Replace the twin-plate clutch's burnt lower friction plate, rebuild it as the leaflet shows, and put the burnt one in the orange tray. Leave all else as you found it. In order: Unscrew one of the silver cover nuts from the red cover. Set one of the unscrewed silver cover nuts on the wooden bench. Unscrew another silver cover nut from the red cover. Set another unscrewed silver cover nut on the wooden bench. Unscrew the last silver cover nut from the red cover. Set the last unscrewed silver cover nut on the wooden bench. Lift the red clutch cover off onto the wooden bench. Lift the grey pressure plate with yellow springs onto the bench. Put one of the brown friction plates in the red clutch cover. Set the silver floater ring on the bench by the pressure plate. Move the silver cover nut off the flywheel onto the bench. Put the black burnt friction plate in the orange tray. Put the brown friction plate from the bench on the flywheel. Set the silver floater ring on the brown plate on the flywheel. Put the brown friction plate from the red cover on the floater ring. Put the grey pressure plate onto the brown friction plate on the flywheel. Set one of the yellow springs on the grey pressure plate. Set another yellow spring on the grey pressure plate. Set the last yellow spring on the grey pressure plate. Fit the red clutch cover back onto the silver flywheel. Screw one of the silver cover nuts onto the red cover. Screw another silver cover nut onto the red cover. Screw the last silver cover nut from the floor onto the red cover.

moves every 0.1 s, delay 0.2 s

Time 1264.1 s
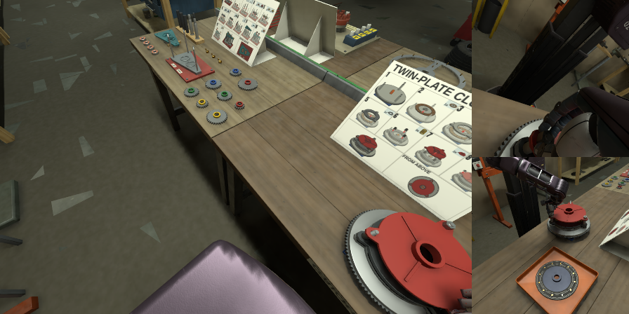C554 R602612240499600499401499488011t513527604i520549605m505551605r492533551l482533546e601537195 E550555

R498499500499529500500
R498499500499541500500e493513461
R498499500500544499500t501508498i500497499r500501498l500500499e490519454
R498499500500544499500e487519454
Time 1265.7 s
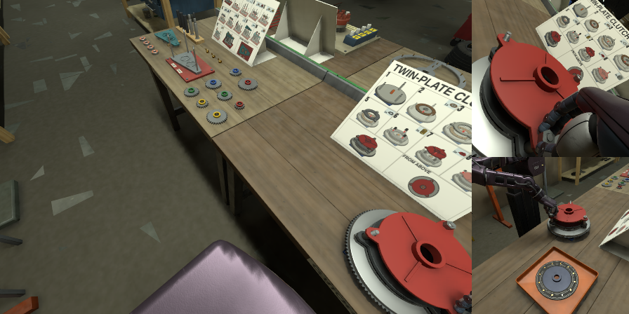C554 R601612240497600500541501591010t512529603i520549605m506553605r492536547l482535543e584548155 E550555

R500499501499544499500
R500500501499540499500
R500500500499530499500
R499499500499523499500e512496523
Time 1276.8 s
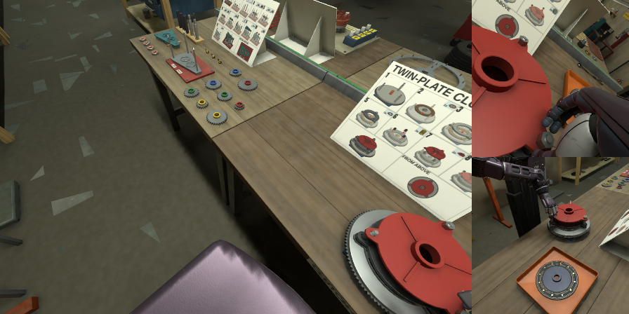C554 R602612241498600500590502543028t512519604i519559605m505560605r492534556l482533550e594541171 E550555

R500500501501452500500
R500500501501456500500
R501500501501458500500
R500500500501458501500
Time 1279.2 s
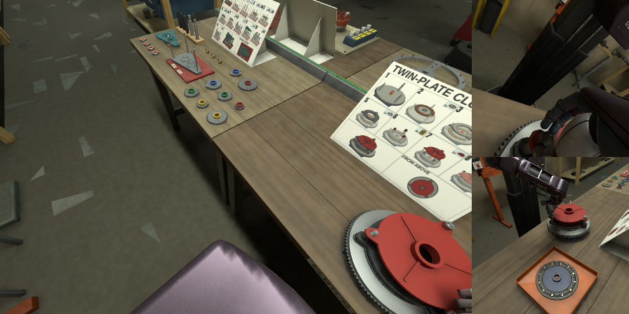C554 R602613240499600499401499487020t513524604i520555605m505557605r492534555l482533550e601537195 E550555

Rt500501500i500499500m500499500
Rt500505499i499497499m500497499r500500499l500500499
Rt501506498m500496499r500500497l500500498
Rt500504499m500498500
Rt500505499i500497499m500498500r500500497l501500498
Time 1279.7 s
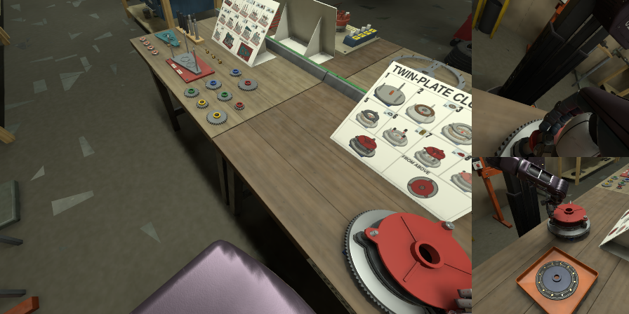C554 R602613240499600499401499487014t513527604i519551605m505555604r492534555l482533549e601537195 E550555

Rl501500498
Rr500500498
Rr500501498l500501499
Rt500505499l500501499
R498499501500504500500
R498499500500519500500m500499500r500501499l500501499
R498499500500535500500e495510468
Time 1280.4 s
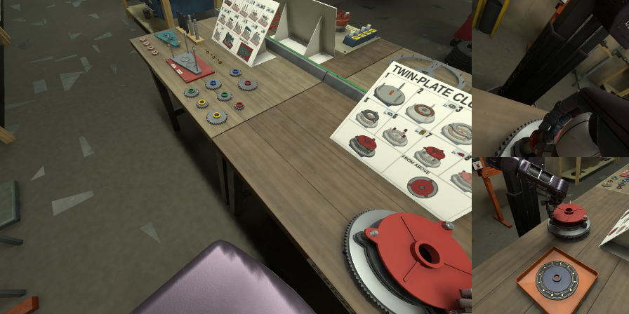C554 R602613240499600499401499487012t513527604i520550605m505554604r492534551l483533546e601537195 E550555

R498499500500543500500e492516458
R498499500500544500500t502507498i499497499m500498499r500500499e489518456
R498499500500545500500t503508498m500497499r499500498l500500499e486517457
R498500501500544500500t504509497i499496499m499496498e483512459
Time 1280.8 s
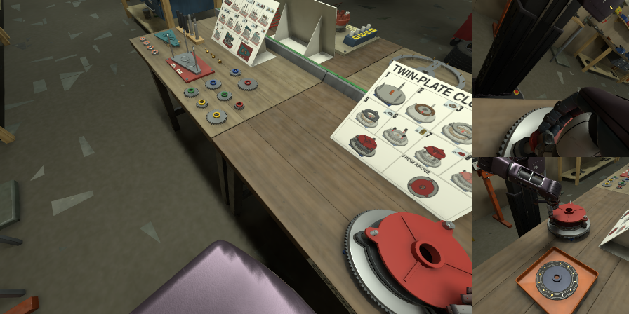C554 R602612240499600499404499527012t511527604i520549605m506554605r492535550l482534545e599540184 E550555

R498500501499544500500m499495498r500501498l500501498
R498499501499544500500
R499499501500544500500t506509497r500501499
R499500502500545499500
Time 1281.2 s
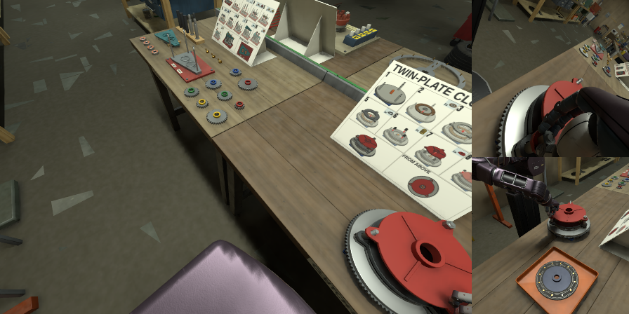C554 R602612240499600499438500579011t510528604i520549605m505554605r491535548l482535544e592545168 E550555

R500500502500544499500t502508498i499496499m500495498
R500500502500542500500t500509498i499494499m500494498
R500500502500542500500i499495499
R501500502499543500500t502511497m500493498
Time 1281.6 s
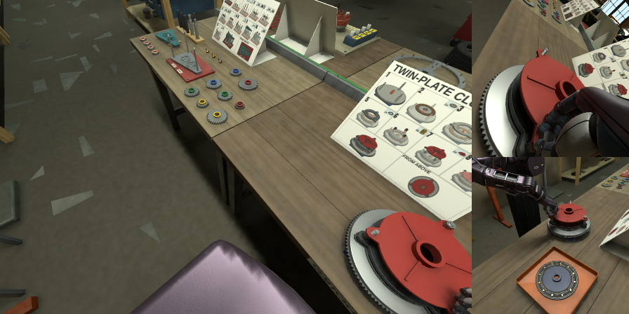C554 R601612240499600499503501600009t514529603i520548605m505554605r491536547l482535543e585548157 E550555

R502500501499544500500t504512496m500491497
R503501501500545500500t501510497m499489496
R504500500500545499500t499507498i500499500m499491497
R503500500499544499500i500501500
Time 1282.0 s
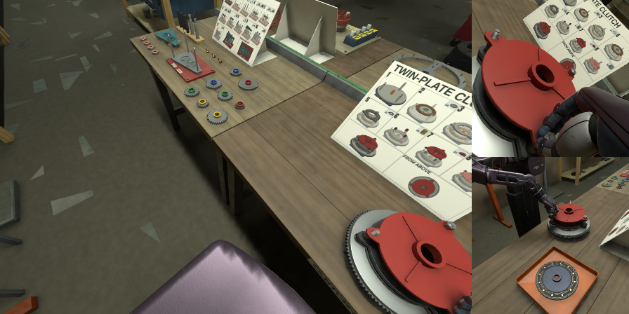C554 R601612241498600499559502581005t515532603i519544604m506556605r491536547l482535543e586548158 E550555

R504500500499537499500t499506498i500503501m500493497
R504500499499528499500t501504499i501505502m500493498
R503501499499523500500t502503499i501507503m499494498r500500501l500499501
R503501498499522500500t503502499i501507502m499495498r500499502
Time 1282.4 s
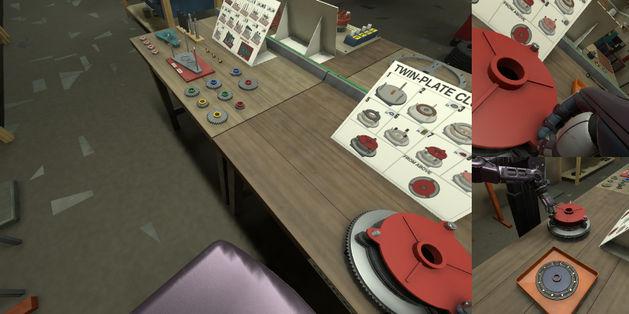C554 R601611241498600501591501542005t512531604i519542603m506556606r491536547l482535543e592548166 E550555

R503501497498516500500t502501499m499496498l500499502e511466531
R502500498498508500500t500502500i500500499r500499503l501499503e505474520
Rt498507498i499498499m500495498
R499500498499501500500t499512497i499496499m500493498r500500501l500500501
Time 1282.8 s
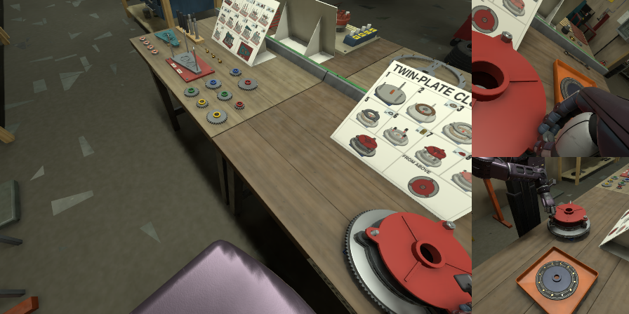C554 R601612241499600502599501515012t515527604i520548605m505555605r492535549l482534544e596541177 E550555

Rt499515495i499495498m500492497r500501498l500501499
Ri499494498l500500498
Rt499509497i499496499m500495498r500500499l500500499
Rt499501500i499500500m500499500r500499501l500500501
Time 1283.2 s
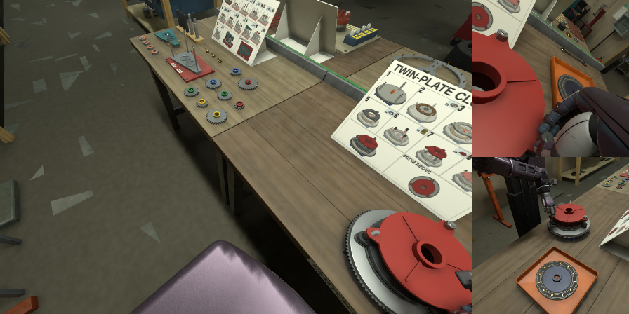C554 R602611241499600501599501513010t515529604i520548605m506554605r492535550l482534545e597538179 E550555

Rt499498500i500502500m500502500l500500501
Rt499496500i500504500m500504500r500500501l500500501
Rt499493500i500509500m500507500r500500501l500500501
Rt498491500i500511500m500507500r500499502l501499502
Rt498494500m500501500r500498503l501499502
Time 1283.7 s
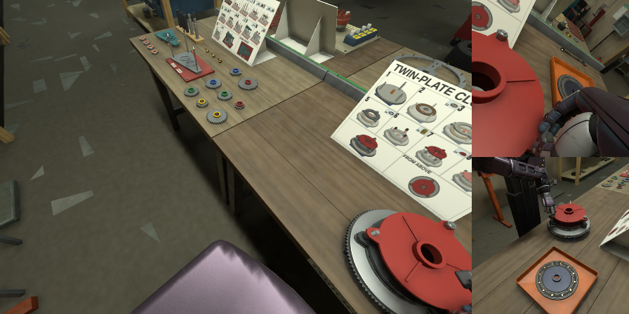C554 R602611241499600501599501512017t515525605i521551605m506557605r492535550l482534546e597538179 E550555

R499500501i500503500l501499502
Rt499500500r500500502
Rl500500502
Rr500500501
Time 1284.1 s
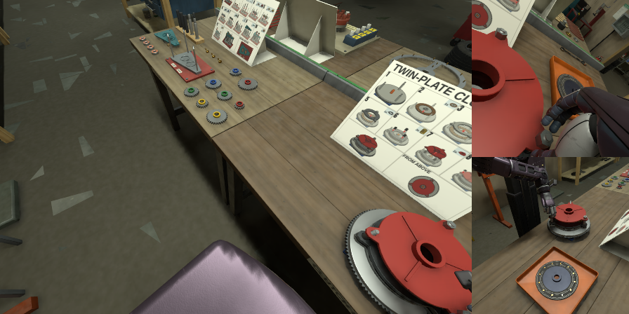C554 R602611241499600501599501512029t513518605i520560605m506560605r492533554l483533548e597538179 E550555

Rr500500501
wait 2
R499500500500490500500
R499500500500477500500
R499500499501468500500e482518459
R499499499501466500500e479524457
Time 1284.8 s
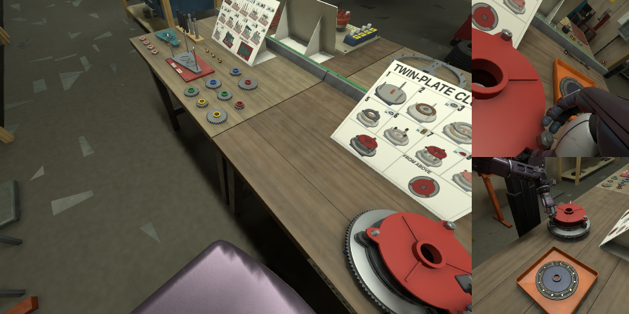C554 R602612241498600500598501522028t513519605i520560605m506559605r492533555l482533550e596539177 E550555

R500499499501476500500
R500499500500488499500
hold
R499500502500500500500
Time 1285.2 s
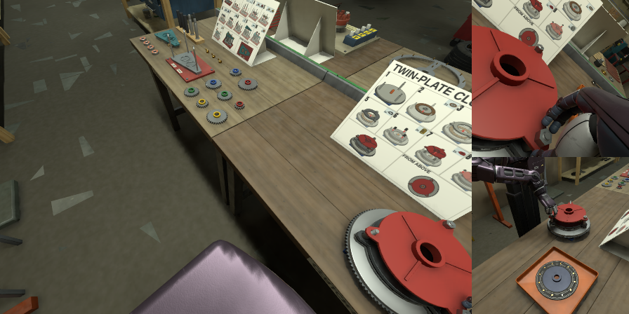C554 R602611241498600500582501557028t513519605i520560605m506559605r492533555l482533550e590545164 E550555

hold
hold
Rt500506500i500492500m499492500
Ri500489500m500490500
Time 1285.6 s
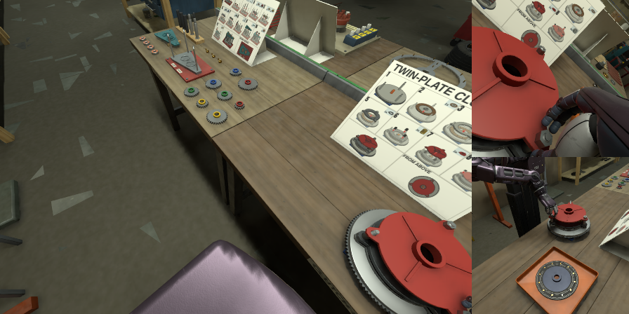C554 R602611241499600500582501558028t513519605i520560605m506559605r492533555l482533550e589546163 E550555

Rt500506500i500495500m500495500
Rt500505500i499496500m500496500
Rt500505500i499499500m499500500
Rt500507498i499495499m500496499
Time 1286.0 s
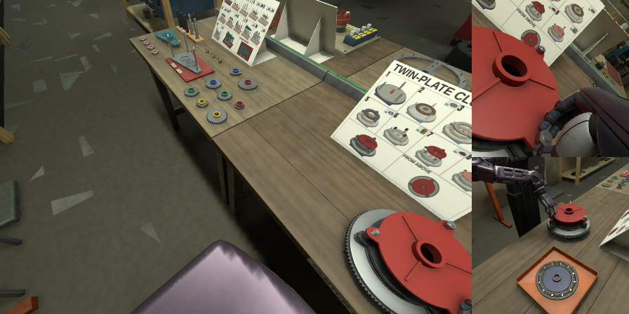C554 R602611241499600500582501558015t513525605i520552606m506552605r492533555l482533550e589546163 E550555

Rt501514494i499491497m500492496r500501498l500500498
Rt502519492i498489496m500489495r500500497
Rl501500498
R499499500t501520492i498489496m499489495r500500498l501500498
Rt502521491m499488494r500500498
Rt502522491i498488495r500500498l500500498
Rr500500498l500500498
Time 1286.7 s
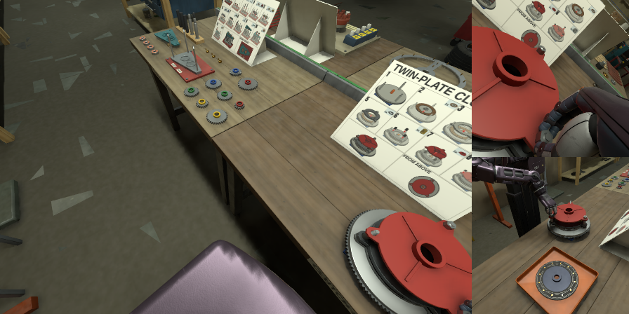C554 R602611241499600500582501558010t513528604i520550605m506551605r492534552l483533547e589546163 E550555

Rr500500498
R499499500500507500500i498489496r500501498l500501498
R499500500500516500500e507504511
R499500500499522500500t501521491i498490496
R499500500499525500500
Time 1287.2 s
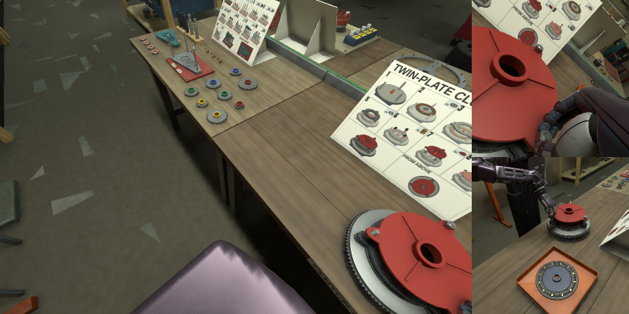C554 R602612241499600501585501552010t513528604i521549605m507551605r492534549l482534544e590545163 E550555

R499500501500525500500t503519492i497491496r499501499l500501499e514489528
R499500501500525500500e515470538
R499500500499524500500t507520492m497486494e513457546
R499499499499524500500t509523490m497485493r500501499e507459547
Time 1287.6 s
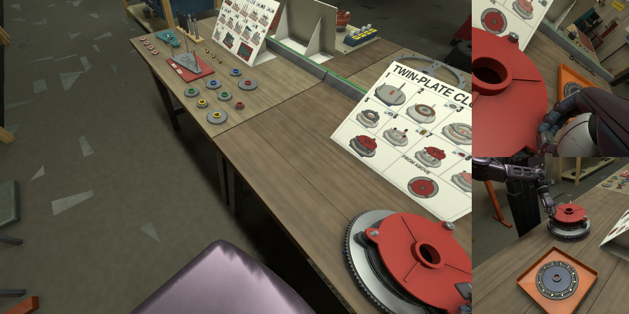C554 R602613241498600501598501521010t509528603i520548604m507553605r492535548l482534543e595547172 E550555

R499499499499519500500e503472534
Rt511524490i498490496m501486493e501488515
R500499498
hold
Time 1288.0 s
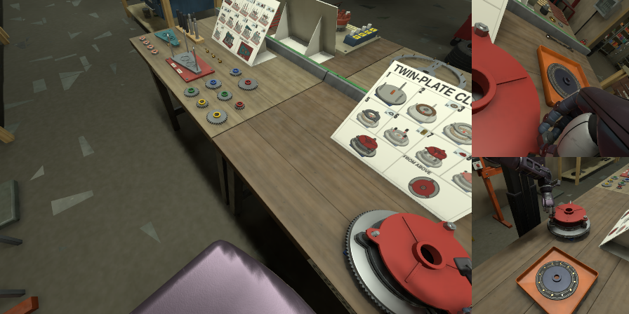C554 R602612240499600500600501492008t508529603i521548604m503551605r491536547l482535543e599530190 E550555

Rt511522491m499487494
R499499502t509519492i496489496m498490495l500501500
R499498502t508513496i496491497m499494497
Rt508514495m500495498
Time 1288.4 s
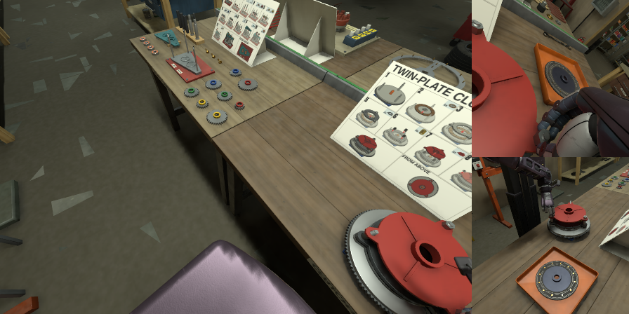C554 R602612240499600500600501492008t511528604i522550605m506548604r492536547l482535543e599530190 E550555

R499497502t508515495i497489497l501500500
Rt508517494i498489496
Rm499494497
Rt508515495
Ri498490496m499495498
hold
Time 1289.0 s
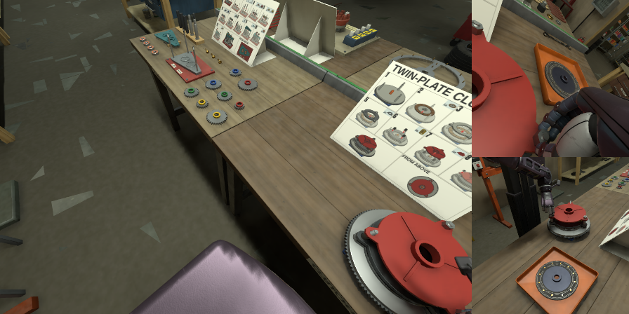C554 R602612240499600500600501492009t512528604i521550606m505548604r491536547l482536543e598530190 E550555

Rt507513496i498491497m500497499
Rt503506499i499496499m500499500
Rt500499500i500501500m500501500
Rt500497500i500502500m500503500
Rt500496500i500504500m500504500
Rt501491500i500509500m500510500r500500501l500499501
Rt501494500i499507500m501511500r500498505l500498504
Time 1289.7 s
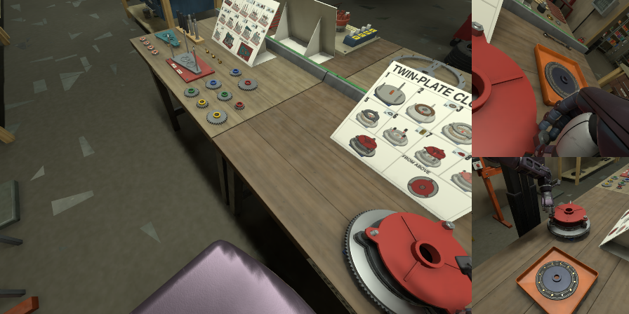C554 R602612241499600500600501492015t512524604i521553606m504551605r491536547l482536543e598530190 E550555

Rm501508500r500499504l500499503
Rm501503501l501499505
Rr500498503
Rm500499500r500498503
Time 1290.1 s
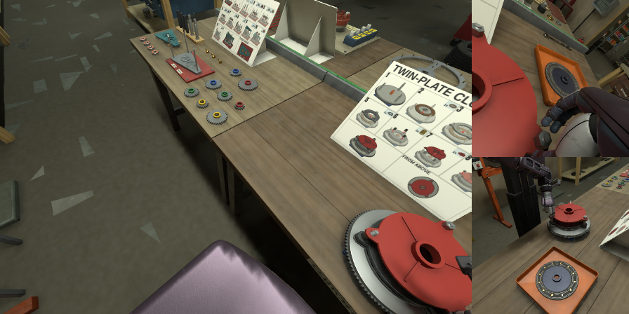C554 R602612241499600500600501492029t512519604i520560606m505561605r492535551l482534546e598530190 E550555

hold
Rr500500502l500500501
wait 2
R499496500r500501501
R499492500
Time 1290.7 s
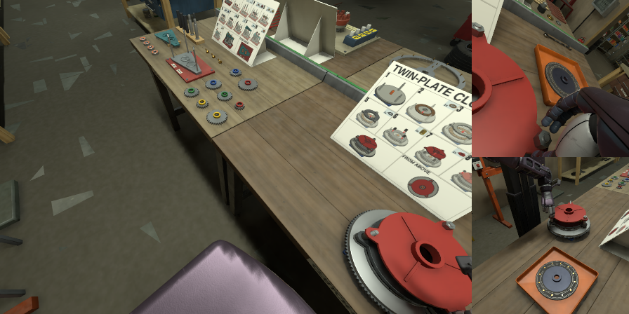C554 R602612241499600500600501492029t512518604i520560606m505560605r492533555l482533550e598530190 E550555

R499487500e497491496
R499484500e495487495
R499481499e494486493
R498481498e493487490
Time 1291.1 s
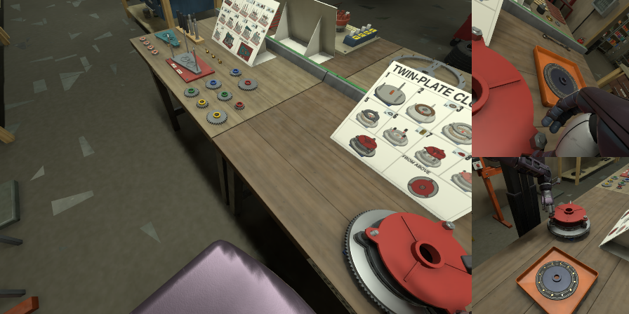C554 R602609240499600500600501492029t512518604i520560606m505560605r492534555l482533550e598528189 E550555

R499482497e493489489
R499485497e494493489
R499491498500500500500e497496492
R499497500
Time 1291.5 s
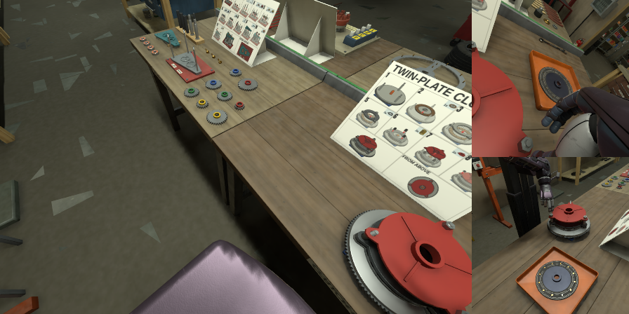C554 R602600239499600501600501492029t512518604i520560606m505560605r492534556l482533550e594522184 E550555

hold
hold
hold
hold
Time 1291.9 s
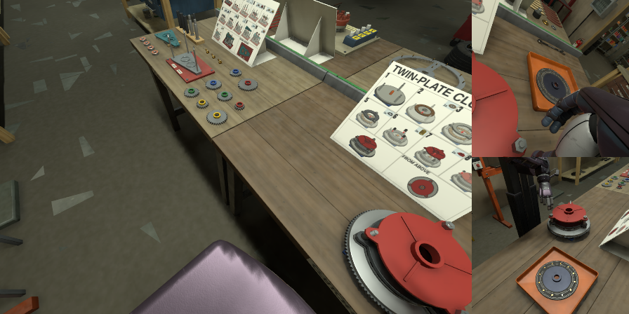C554 R602599239498600501600502492029t512518604i520560606m505560605r492534556l482533550e594522184 E550555

E509504
E532513
E565525
E595536
E611542
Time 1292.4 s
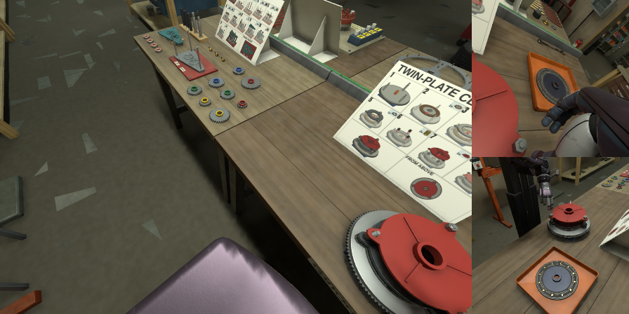C555 R602599235499600501599502488029t512518604i520560606m505560605r492534556l482533550e592521181 E552556

E607541
E583532
E550519
hold
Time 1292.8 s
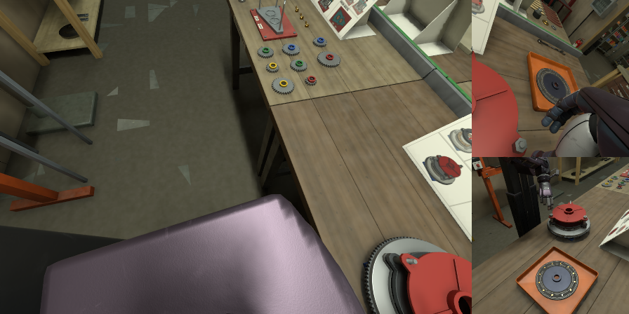C565 R591596190499600501583502445029t512518604i520560606m505560605r492534556l482533550e558519146 E579566

hold
hold
hold
hold
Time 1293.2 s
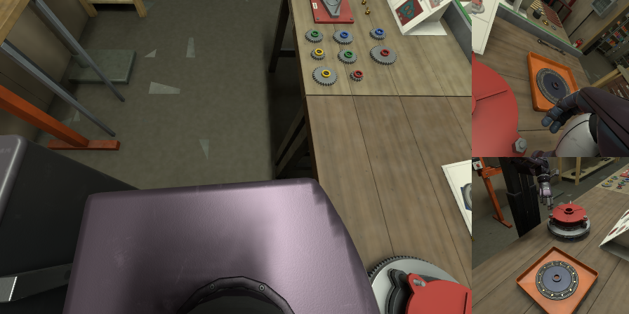C567 R585596180499600501576502435029t512518604i520560606m505560605r492534556l482533550e547518140 E586569

hold
E496500
E481500
E456500
E425500
E395500
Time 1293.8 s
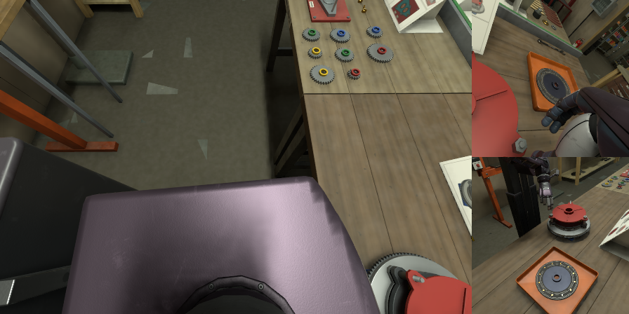C568 R588596186499600501580502440029t512518604i520560606m505560605r492534556l482533550e553518143 E582569

E369500
E350500
E337500
E332500
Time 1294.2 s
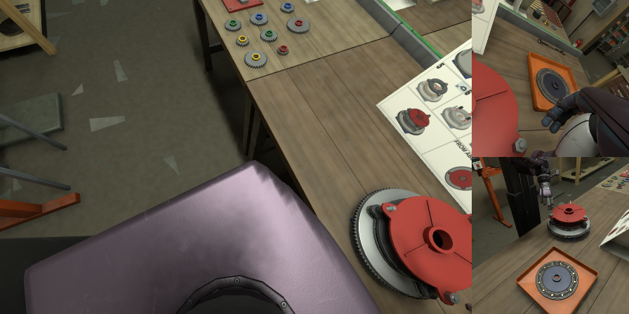C568 R602596227499600501597502477029t512518604i520560606m505560605r492534556l482533550e586518174 E559569

E337500
E348500
E367500
E392500
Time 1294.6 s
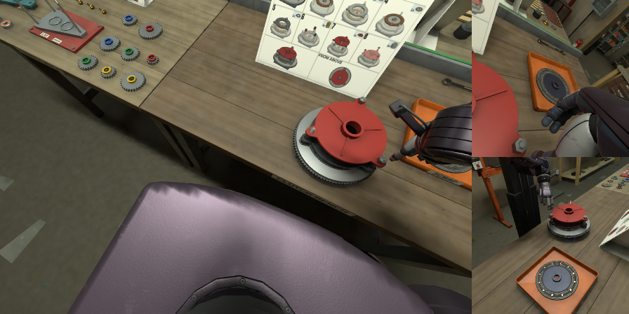C568 R578596305498600500585502552029t512518604i520560606m505560605r492534556l482533550e604518256 E514569

E423500
E455500
hold
hold
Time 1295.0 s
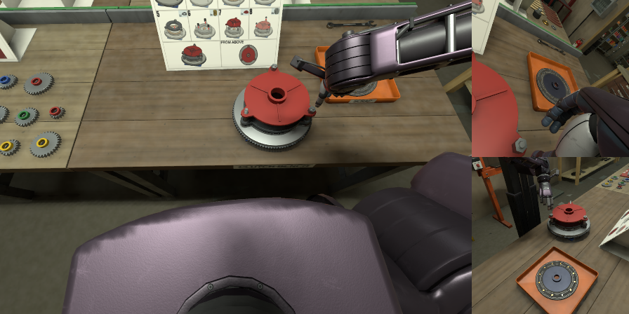C568 R546596331499600499559502581029t512518604i520560606m505560605r492534556l482533550e589518296 E491569

hold
hold
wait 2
R502500499501492499500e513510490
R506502499503485499500e525521481
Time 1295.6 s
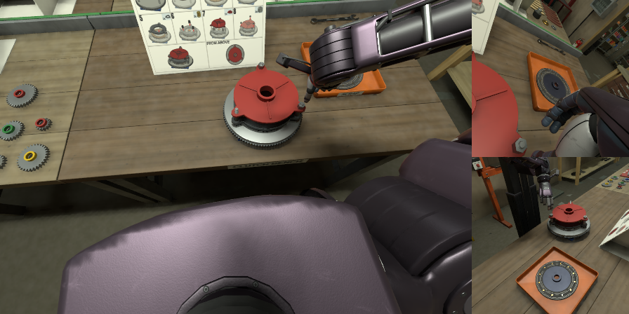C568 R544596333499600499557502582029t512518604i520560606m505560605r492534556l482533550e588518299 E490569

R510503500503484499500e529525476
R511503501501486499500e526525475
R510504501500486500500e524526473
R510504501500486500500e524528470
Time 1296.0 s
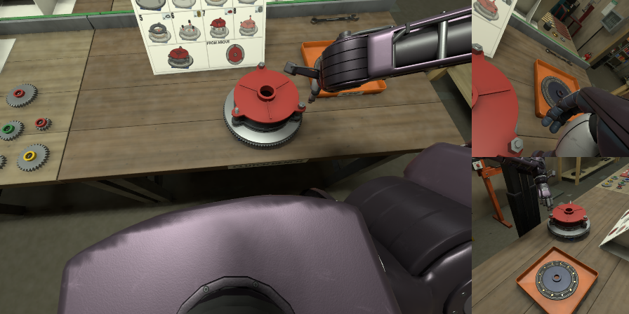C568 R547597333500600502541499591029t512518604i520560606m505560605r492534556l482533550e597527290 E490569

R512505500500486500500e521531468
R513506500500486500500e519534466
R513506500501485500500
R513507499500484500500
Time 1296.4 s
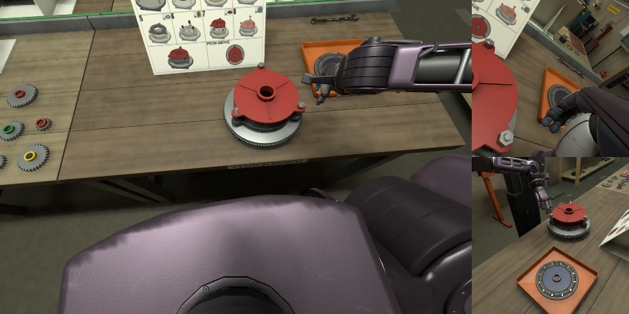C568 R551598333500600501524499597029t512518604i520560606m505560605r492534556l482533550e604535281 E490569

R513507498500484500500
R513508497500484499500e508522468
R513510495500484499500e505515471
R514511494500483499500e504510472
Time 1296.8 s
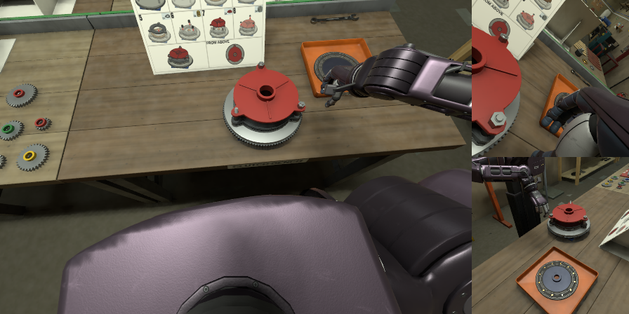C568 R558601333499600501500499600029t512518604i520560606m505560605r492534556l482533550e610550264 E490569

R513512492500484500500e503508474
R512512491500484500500e502504477
R510512489500484500500e501501480
R510514488500484499500
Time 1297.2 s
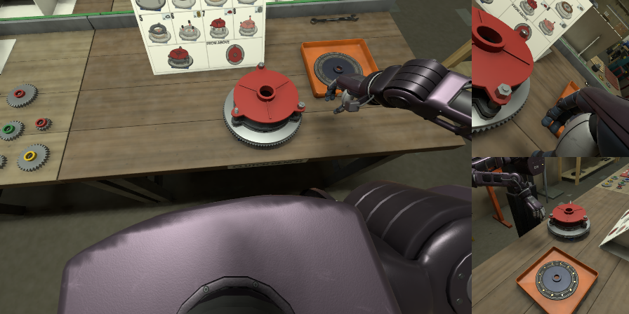C568 R563606330500600501477499597029t512518604i520560606m505560605r492534556l482533550e611552254 E490569

R509516485500485499500
R509516484500485500500
R508516483500485500500
R508516483500486500500
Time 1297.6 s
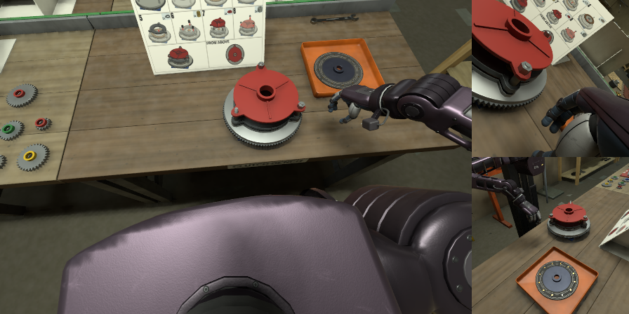C568 R567611326500600501458499591029t512518604i520560606m505560605r492534556l482533550e611553249 E490569

R509515483500487499500
R509516482500487499500
R509516482500487500500
R509517482500488500500e498504489
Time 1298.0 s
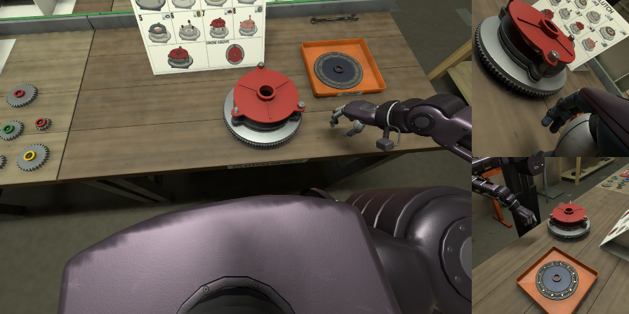C568 R572619318500600501439499579029t512518604i520560606m505560605r492534556l482533550e611552241 E490569

R509516482499489499500e498506489
R508516483499490499500
R509517483500491500500
R509517484500493500500
